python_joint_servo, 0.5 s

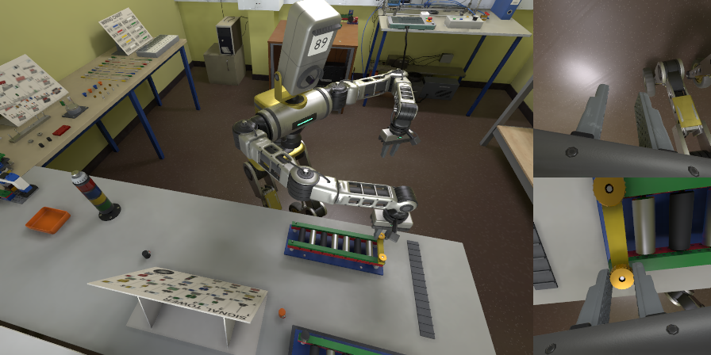R joints 90 0 -96 50 -86 85 92, 549 5 870, 1 0 -100, -66 -75 0, 24. L joints 93 79 -86 130 -85 96 27, 321 300 926, 0 0 -100, -41 -91 0, 30. Torso joints 346. Base. Camera 697 -543 1665, -57 35 -74, 56 83 -4
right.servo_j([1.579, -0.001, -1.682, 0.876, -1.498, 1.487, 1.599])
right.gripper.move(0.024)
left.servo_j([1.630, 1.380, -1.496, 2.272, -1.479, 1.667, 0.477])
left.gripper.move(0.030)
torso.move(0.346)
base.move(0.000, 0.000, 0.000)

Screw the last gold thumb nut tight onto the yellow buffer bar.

right.servo_j([1.585, -0.004, -1.697, 0.872, -1.482, 1.481, 2.762])
right.gripper.move(0.000)
